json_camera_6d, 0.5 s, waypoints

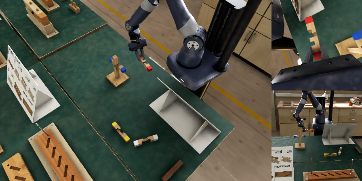R 36 -215 1311, 26 84 48, -85 43 -29, 25. Base. Camera 1902, 0 -56 -83
{"arm": {"position": [0.036, -0.215, 1.311], "rotation": [0.452, 0.327, -0.830, -0.852, 0.435, -0.293], "gripper": 0.025}, "base": [0.000, 0.000, 0.000]}

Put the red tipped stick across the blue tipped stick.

{"arm": {"position": [0.000, -0.266, 1.318], "rotation": [-0.059, 0.432, -0.900, -0.998, -0.051, 0.040], "gripper": 0.001}, "base": [0.000, 0.000, 0.000]}
